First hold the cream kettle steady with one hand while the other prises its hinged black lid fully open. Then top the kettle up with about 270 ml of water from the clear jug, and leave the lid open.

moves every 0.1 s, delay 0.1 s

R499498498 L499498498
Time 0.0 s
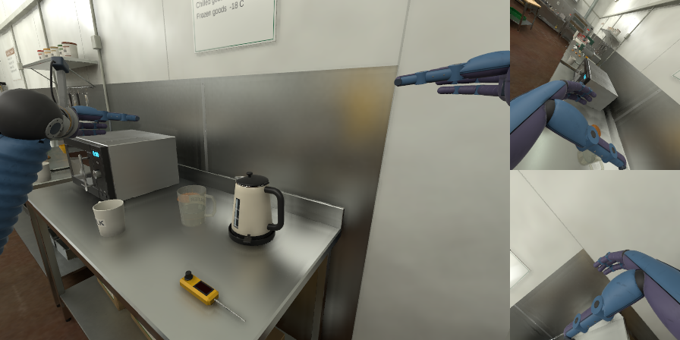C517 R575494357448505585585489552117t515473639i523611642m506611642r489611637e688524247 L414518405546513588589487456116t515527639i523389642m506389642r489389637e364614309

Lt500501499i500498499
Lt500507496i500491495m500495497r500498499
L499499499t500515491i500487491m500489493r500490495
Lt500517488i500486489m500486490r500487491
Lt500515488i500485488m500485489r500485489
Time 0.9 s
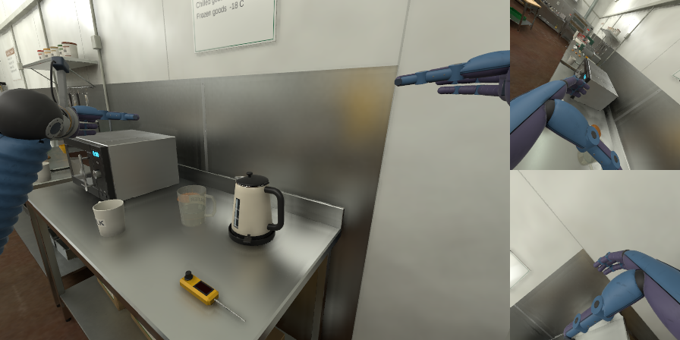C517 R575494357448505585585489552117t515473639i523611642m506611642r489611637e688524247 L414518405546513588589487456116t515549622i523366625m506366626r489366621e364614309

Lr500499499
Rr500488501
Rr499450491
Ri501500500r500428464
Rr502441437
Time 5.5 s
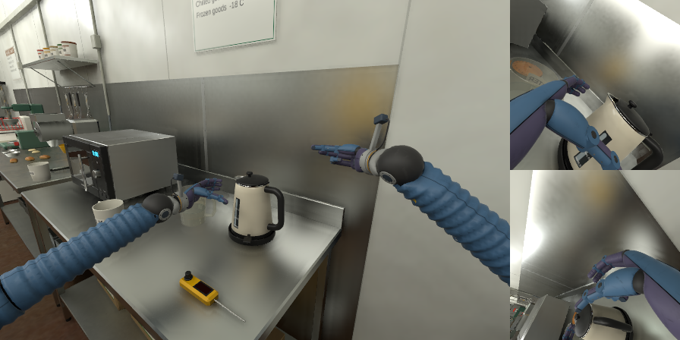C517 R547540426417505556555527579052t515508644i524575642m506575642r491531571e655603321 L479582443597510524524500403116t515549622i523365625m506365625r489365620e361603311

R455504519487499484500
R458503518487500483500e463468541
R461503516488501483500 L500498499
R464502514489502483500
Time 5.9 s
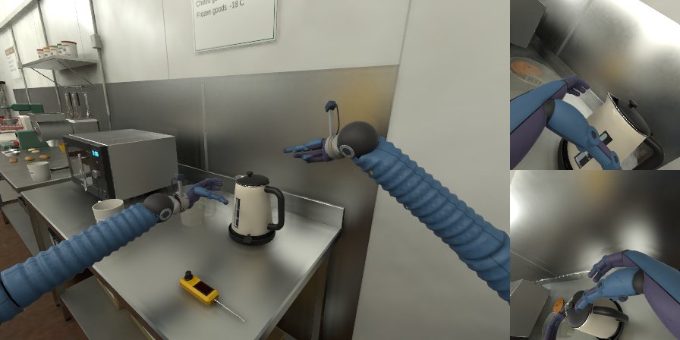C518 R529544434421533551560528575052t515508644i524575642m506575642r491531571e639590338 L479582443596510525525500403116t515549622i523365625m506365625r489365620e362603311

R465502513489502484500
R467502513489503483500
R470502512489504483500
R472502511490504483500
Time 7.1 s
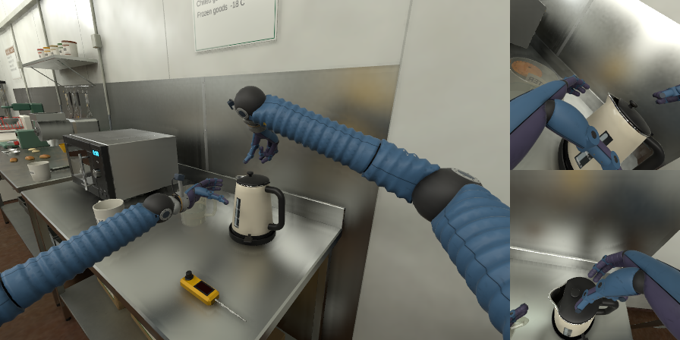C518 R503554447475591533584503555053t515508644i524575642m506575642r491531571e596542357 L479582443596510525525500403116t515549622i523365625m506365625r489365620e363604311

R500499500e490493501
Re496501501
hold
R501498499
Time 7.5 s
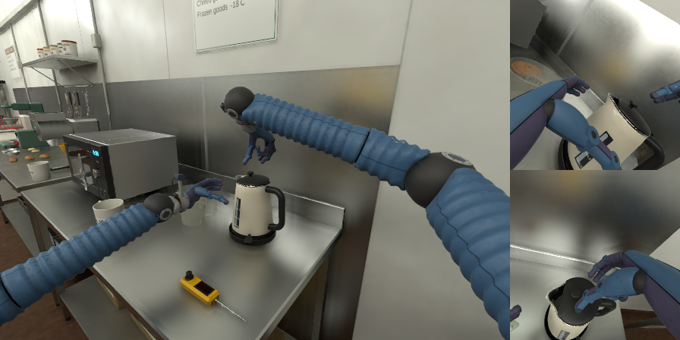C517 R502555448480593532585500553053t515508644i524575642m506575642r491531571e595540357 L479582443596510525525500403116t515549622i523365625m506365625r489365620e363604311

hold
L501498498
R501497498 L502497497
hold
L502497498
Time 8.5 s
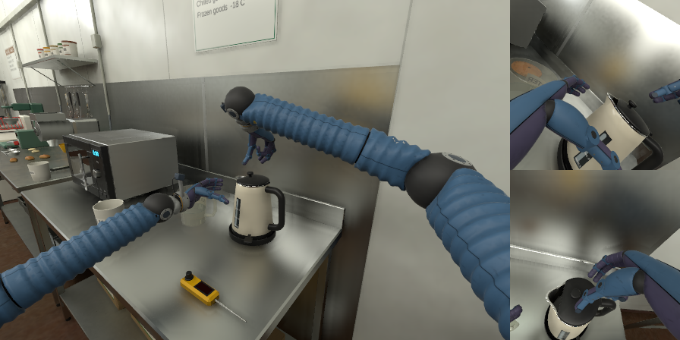C517 R502555449480593532585500553053t515508644i524575642m506575642r491531571e595541358 L482582443596510524525500403116t515549622i523366626m506366626r489365621e365606312

R501508503 L530510507t500500501i500501501m500502501r500502501
R501504501 L531510507500500500500t501500500i500501501r500501501
L530507506t500494504i500505503m500504502
L528505505t500500501i500501501m500501501
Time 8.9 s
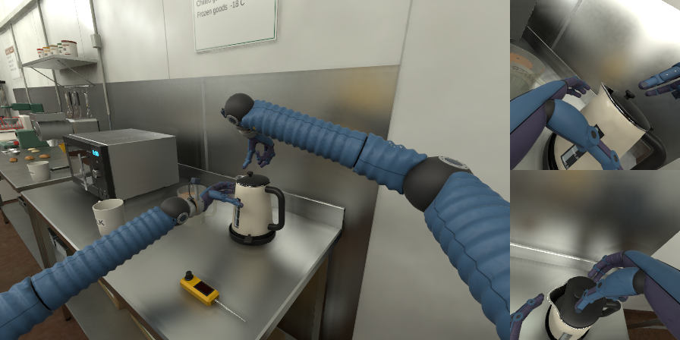C518 R502559450480593532585500553053t515508644i524575642m506575642r491531571e594542358 L493587446597510524524500403116t515547625i523369628m506368628r489368624e376612317

L525503504t500499501i500501500m500501500
L520500503t500495504i500504502m500502501e517501510
R499498499 L516498503t500501499i500499500m500499500e514498509
L509497502m500499500e509499506
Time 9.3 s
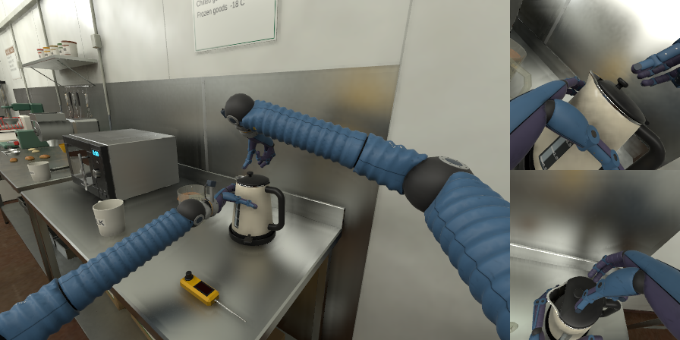C518 R502559450480593532585500553053t515508644i524575642m506575642r491531571e594542358 L503589448597510524524500403116t515542629i523373630m506371629r489369625e383614321

L504498499e505500503
Le501499501
hold
hold
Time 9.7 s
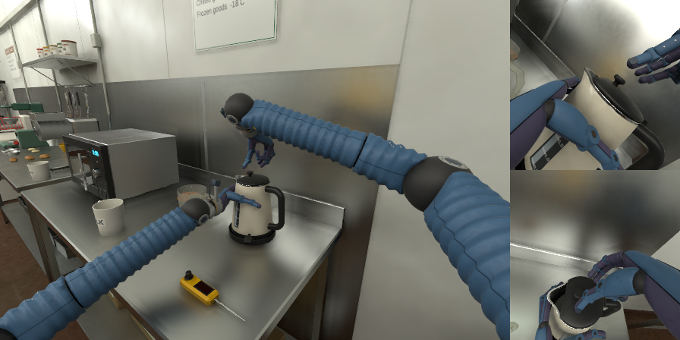C518 R502559450480593532585500553053t515508644i524575642m506575642r491531571e594542358 L504588448596510524524500403116t515546626i523370629m506370629r489369625e384614321

hold
hold
R500498498 L499498499
hold
hold
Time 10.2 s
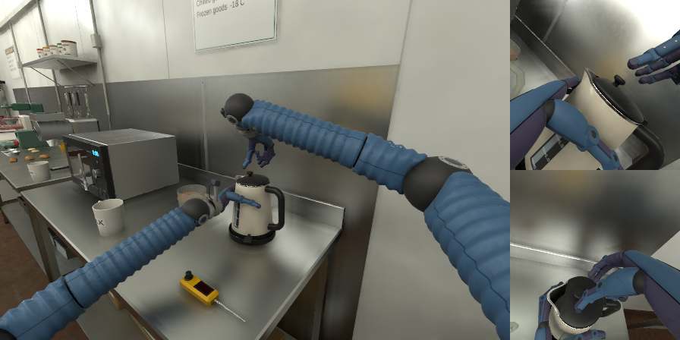C518 R502559450480593532585500553053t515508644i524575642m506575642r491531571e594542358 L504588449596510524524500403116t515546626i523370629m506370629r489369625e383614321

hold
R499501500t500504500i500497500m500497500 Lt500498502i500504503m500503503r500504503
R498505501t500504501i500498500m500498500r500500499 Lt500497503i500505504m500504504r500506504
R498507502t500513502i499494499m500494499r500501497 Lt500497503i500505504m500505504r500506504
R498507502t500501500i500498500m500498500r500500499 Lt500497503i500505504m500505504r500505504
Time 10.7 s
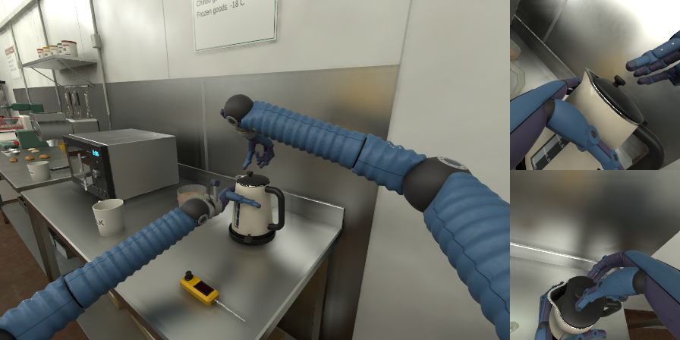C518 R501560450480593532585500553046t515512645i524573642m506573642r491531570e594543358 L504588449596510524524500403116t515544628i523374633m506373632r489373628e383614321

R498507501t500505500i500497500m500497500 Lt500497503i500505504m500505504r500504503
R498507501t500495499i501501501m500501501r500499502 Lt500497503i500506504m500505504r500505503
R499507502r500500501 Lt500496503i500506504m500506504r500501500
R499507502i500501500 Lt500496502i500506503m500501500
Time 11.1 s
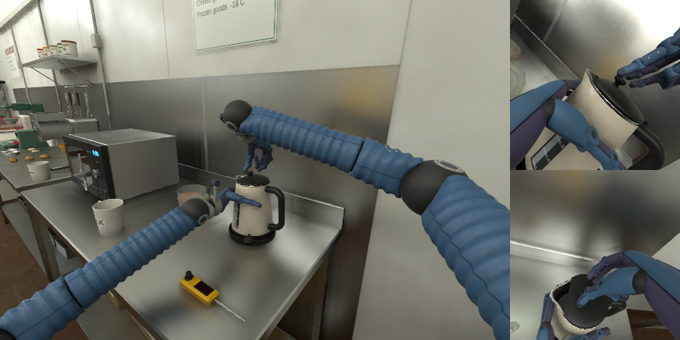C518 R500564451480593532585500553041t515515645i524570642m506570642r491531570e593545358 L504588449596510524525500403116t515538633i523380637m506378637r489378631e383614321

R499506501 Li500501500
R498505501 Lt500498500m500500499
R499503500 Lt500496502
Lt500495502
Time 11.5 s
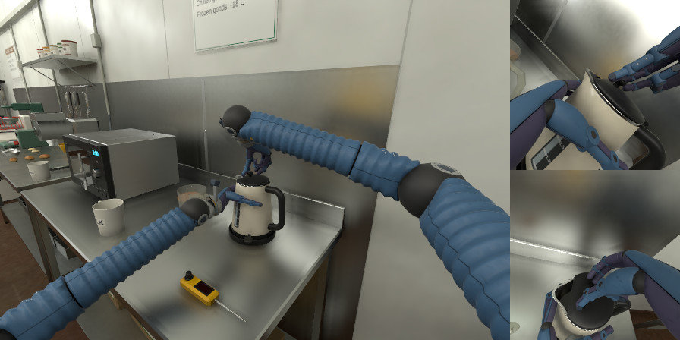C518 R500567453480593532585500553044t515512644i524571642m506571642r491531570e593546359 L504588449596510524525500403116t516534635i523380638m506379636r489377630e383614321

Lt500495503
Lt500497502
hold
Lt499497501i500505502m500503501
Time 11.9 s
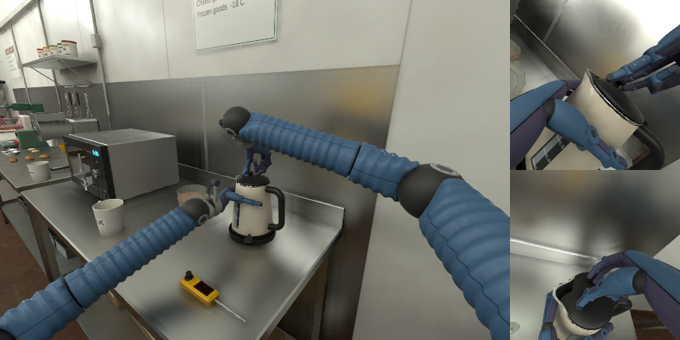C518 R500567453480593532585500553044t515512644i524571642m506571642r491531570e593546359 L504588449596510524525500403116t516530637i523380637m506378636r489377630e384614321

Lt499486504i499512503m500507501r500502501
Lt500475507i499518504m500510502r500504501
Rm500501500 Lt500475506i499519504m500511501r500505502
Lt500481505i499519504m500512501r500506502
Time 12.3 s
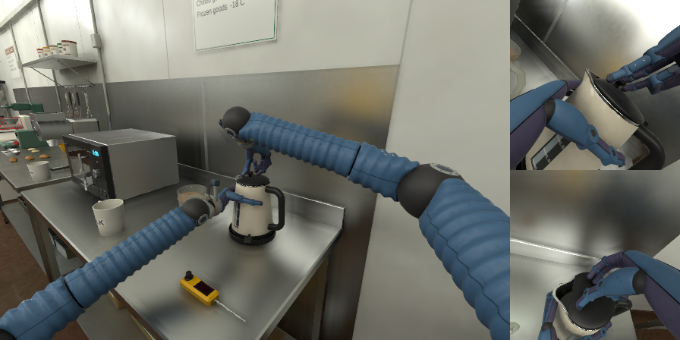C518 R500567453480593532585500553044t515512644i524571642m506571642r491531570e593546359 L504588449596510525525500403116t515521640i523382638m506380637r489378631e384614321

Li499520504
Lm500512502r500506502
L501498498
hold
Rm501500501
hold
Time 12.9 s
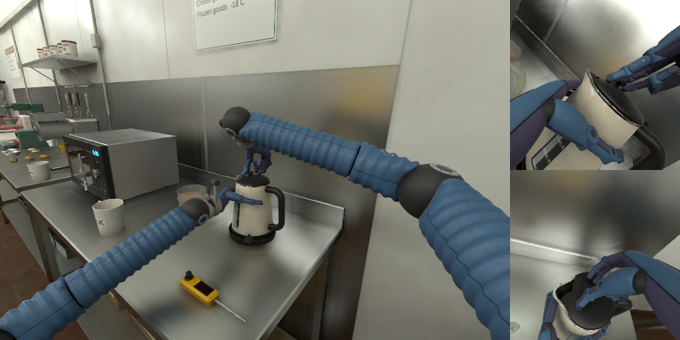C518 R500567453480593532585500553044t515512644i524571642m506571642r491531570e593546359 L504588449596510525525500403116t515520640i523383638m506381637r489379631e384614321

hold
Rt500503500i500497500m499497500
Rt500504500i500495500m499495500
Rt500505500i500495500
Rt500505500i500495500m500495500
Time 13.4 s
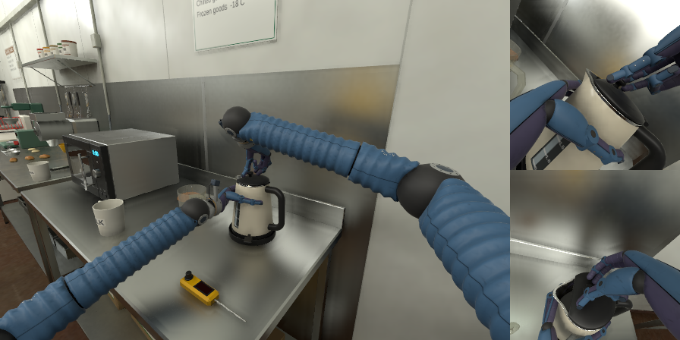C518 R500567453480593532585500553037t515515644i524567642m506568642r491531570e593546359 L504588449596510525525500403116t515520640i523383638m506381637r489379632e384614321

Rt500505500i500495500m500495500 Lt500484504r500506502
Rt499500500i500495500m500495500
Ri500495500m500495500
Ri500495500m500496500
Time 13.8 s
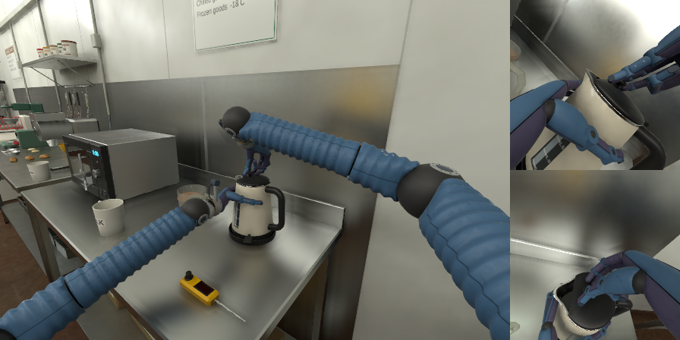C518 R500567453480593532585500553029t515518644i524561642m506562642r491531570e593546359 L504588449596510525525500403116t515520640i523384638m506381637r489380632e384614321

Ri500495500m500496500
Ri500495500m500496500
Ri500495500m500496501
Ri500495500m500496501
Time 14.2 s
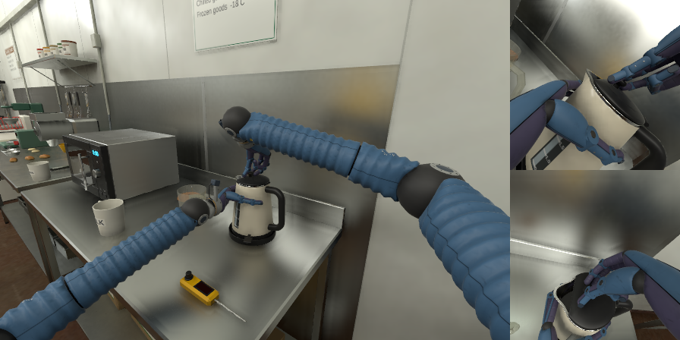C518 R500567453480593532585500553024t515517644i524555642m507557641r491531570e593546359 L504588449596510525525500403116t515520640i523384639m506382637r489380632e383614321

Ri500500499m500496501
Ri500501499m500495500 Lt500485505
Rt500505501i499496499m499498499
Rt501517500i498490497m499493496r500501497
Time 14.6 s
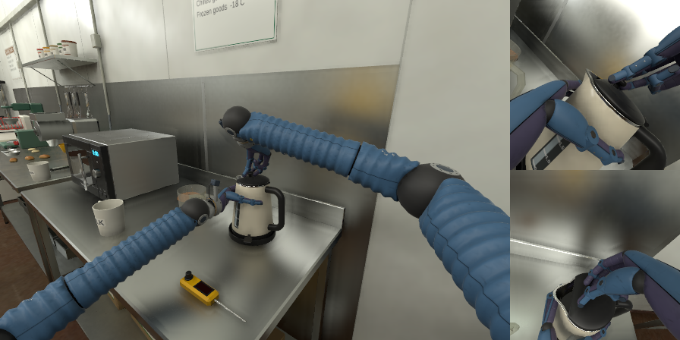C518 R500567453480593532585500553023t515517644i524554642m507554643r491531570e593546359 L504588449596510525525500403116t515523640i523384639m506382637r489380632e383614321

Rt502529499i497486495m499489494r500500496
Rt502531498i497486493m499487493r500500496
Rt502531498i496484493m499485493r500501496
R501498498501500502500r500501496
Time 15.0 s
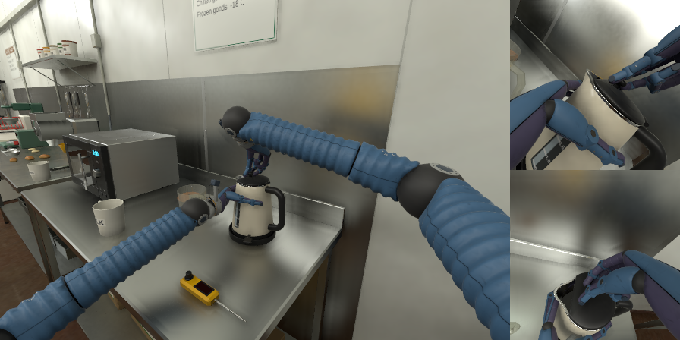C518 R500567453480593532585500553016t515522645i524551642m506554642r491532566e593546359 L504588449596510524525500403116t515524639i523384638m506382637r489380632e384614321

R503496498503500504500t502529498r500501497 Lt501482505
R505493496504500506500r500501497
R505491495505500508500r500501497
R506490495507500510500
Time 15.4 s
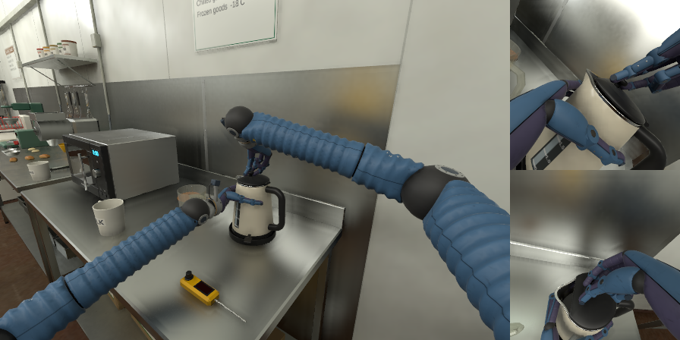C518 R500566452475590536585503553015t514522645i524551642m505554642r491534561e597548358 L504588448596510524525500403116t515523639i523384639m506382638r489380632e384614321

R508489494508500512500r500501497
R510488492510500513500
R511488491511500515500
R513489491511500516500t502529498r499501499
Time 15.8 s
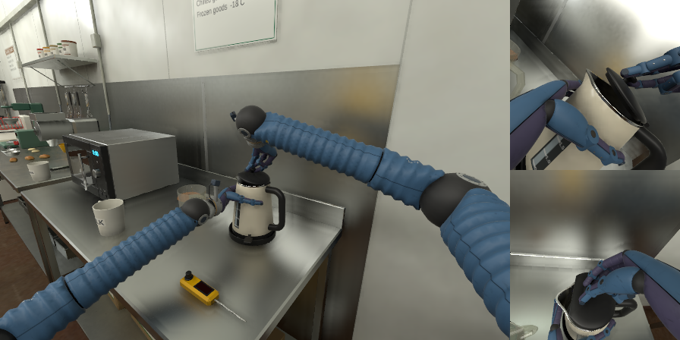C518 R502561451460579547584510554015t514522645i524551642m505554642r491535558e609553355 L504588449596510525525500403116t515523639i523384639m506382638r489380632e384614321

R513490490511500516500
R514491490511500516500
R514493489511499516500
R515494489511499516500
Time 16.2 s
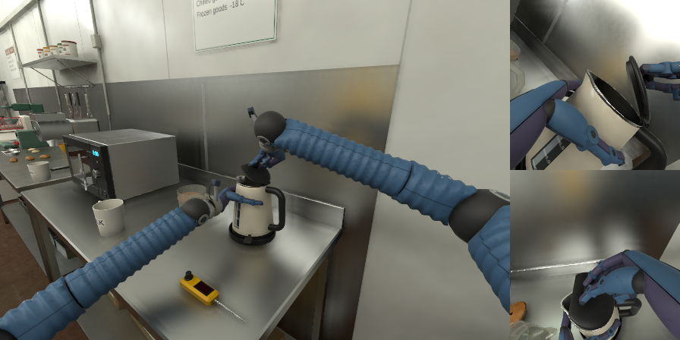C518 R506557448444560558580520556015t513522645i524550642m505554643r490536557e622561350 L504588449596510525525500403116t515523639i523384639m506382638r489380632e384614321

R515495489511500515500
R515497489511500515500
R515499489511500516500
R515500489511500516500
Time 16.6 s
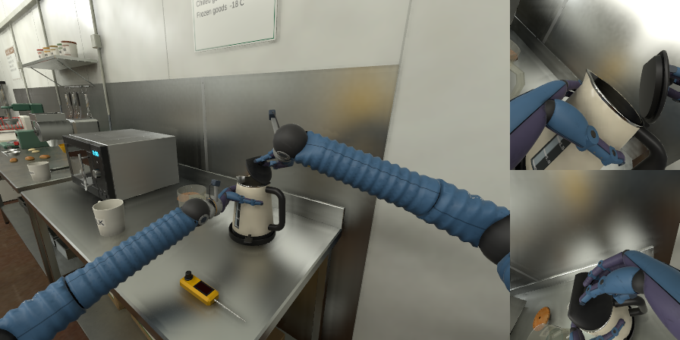C517 R511554444434536566575528560015t513522645i524550642m505554643r490536557e634570344 L504588449596510525525500403116t515523639i523384639m506382638r489380632e384615321

R515501490511500515500
R513502491509500513500
R510502493507500510500 Lt501485504m499510501
R506502495505500507500
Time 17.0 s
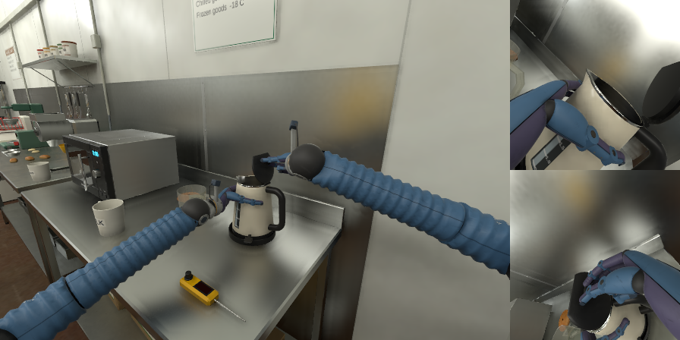C517 R516553441429512569568534565016t513522645i524550642m505554643r490536557e641579338 L504588449596510525525500403116t516523639i523385639m506382638r489380632e383615321

hold
hold
hold
R502500498501500501500
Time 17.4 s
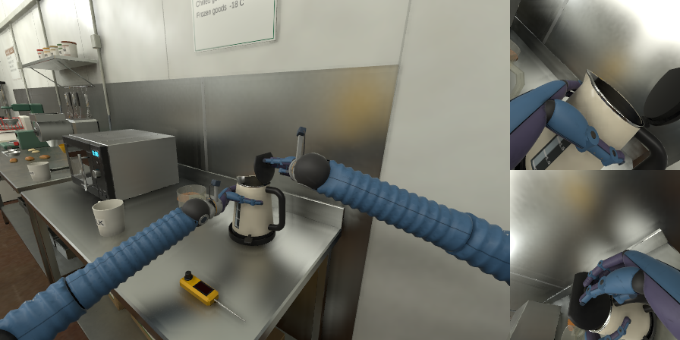C517 R517554440428506569566535566016t513522645i524550642m505554643r490536557e642581338 L504588449596510525525500403116t516522639i523385639m505383638r489381632e384615321

R504501497502500502500t505530498m500484490
R505501497502500503500
R504501497502500503500
Lt499486504i500518503
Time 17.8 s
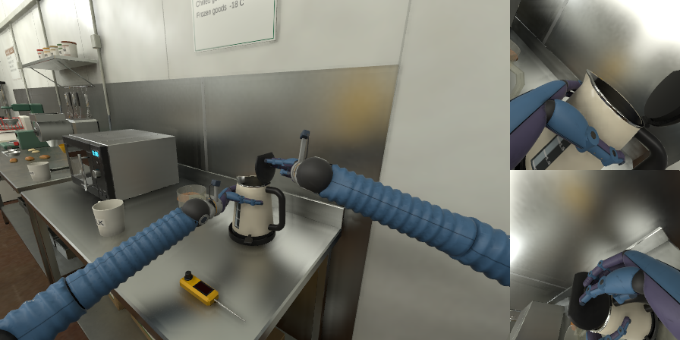C517 R518554439428501569565536567016t513522645i524550642m505554643r490536557e644583336 L504588449596510525525500403116t516522639i523385639m505383638r489381633e384615321

hold
hold
Rt502515500i498492497m500492495 Lt500493502i500508502m500504501r500502501
Rt500501500i500499500m500499500 Lt501500500i499500500m499500500r500499500
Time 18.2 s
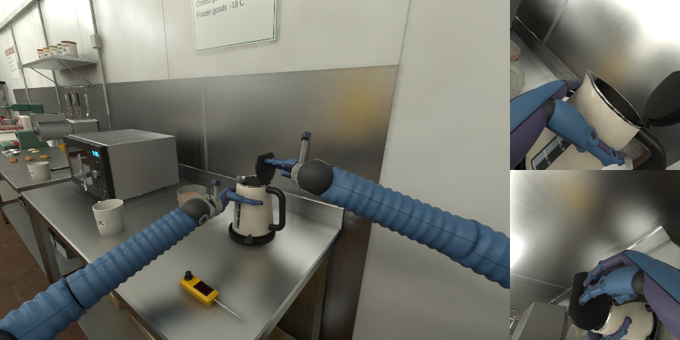C517 R518554439428500569564536568016t513521645i524550642m505554643r490536557e644584336 L504588449596510525525500403116t515522639i523385639m506383638r489381633e384615321

Rt500499500i500501500m500501500 Lt500500499i500499500m500500499
Lt500501499i500500499m500500499r500499499
Rt500501500i500501499m500501499 Lt500501499i500500499m500499499
Rt500501500i500501499m500501499 Lt500502500i500499499m500499499r500499498
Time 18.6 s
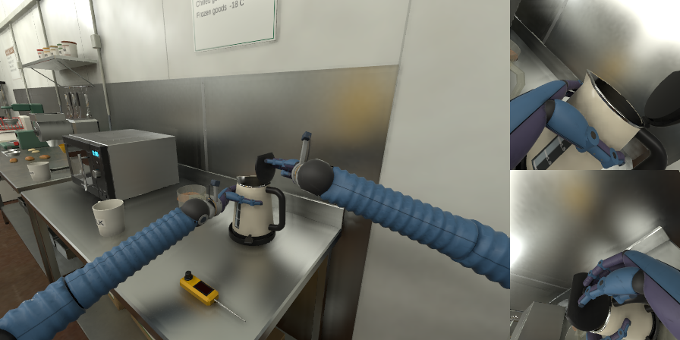C517 R519554439428501569565536567021t513518644i524552642m505556644r490536557e644583336 L504588449596510525525500403116t516523638i523383638m506381637r489379632e383614321

Rt500497500i500506500m500505500r500500501 Lt500504500i500495497m500495497r500495496
Rt501492500i500512501m500511500r500498506 Lt500505500i500489493m500492494r500491494
Rt501488499i500516501m501513499r501496508 Lt500510496i500487491m500489492r500490493
Rt501490499i500514500m501511499r501497508 Lt500515492i500488491m500489492r500491493
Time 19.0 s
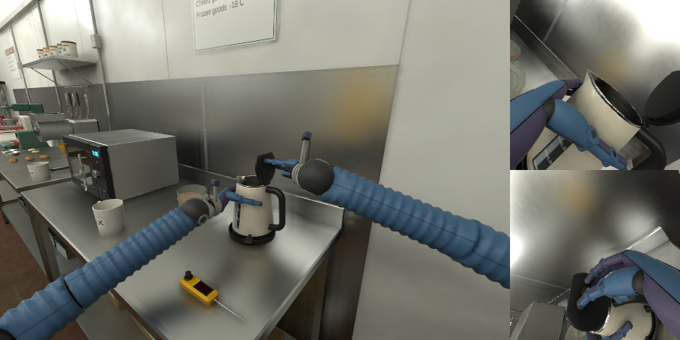C517 R519554439428501569565536567040t514510644i524564642m505566643r491533563e644583335 L504588449596510524525500403116t515532636i523373631m506373631r489371625e383614321

Rt500496499r501499506 Lt500515489r500494495
Rt500501500r500500504 Lt500511491i500496497
Rt500503500r500500503 Lt500506495
Rt500503500 Lt500501498
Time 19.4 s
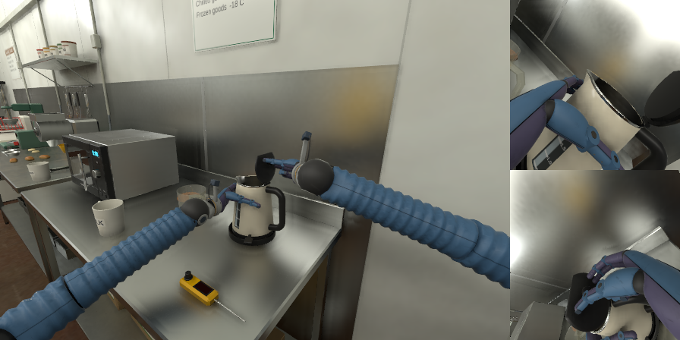C517 R519554439428501569565536567050t515508644i524572642m506572642r491532569e644583335 L504588449596510524525500403116t516547626i523365625m506365626r489365620e383614321

Rt500503500
hold
hold
hold
R506497492t500496500i500503501m500503500 L490497496
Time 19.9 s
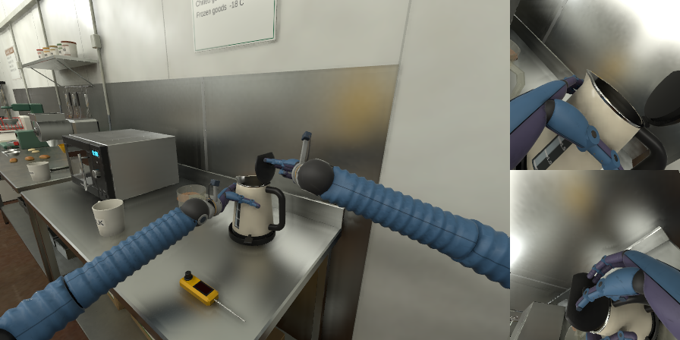C517 R519554439428501569565536567046t515511644i524572642m506572642r491532570e644583335 L504588449596510524524500403116t515547625i523365625m506365626r489365620e383614321

R513496485t500492499i500507500m500507500 L479495493t500500501
R519493477500500499500 L467492491
R520488473500499496500 L461490489i500501501
R519478468498498492500 L457488488i500502502m500501501
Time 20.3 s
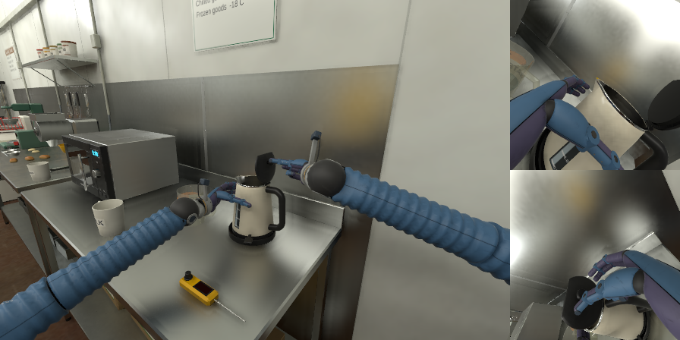C518 R526552431428502569565535567060t515504643i524579642m506579642r491532570e652582329 L492586446596510525525500403116t516547626i523365625m506365626r489365620e373611316

R515467465497497488500 L457485488500500501500i500503502m500502501r501501501
R513460463497497485500 L458477488499499502500i500503502m500503502e467471485
R512459463497497484500 L458470489499498503500m500503502r500502502e469469486
R512460463496496484500 L460465489499498503500i500501501r500502502e473469487
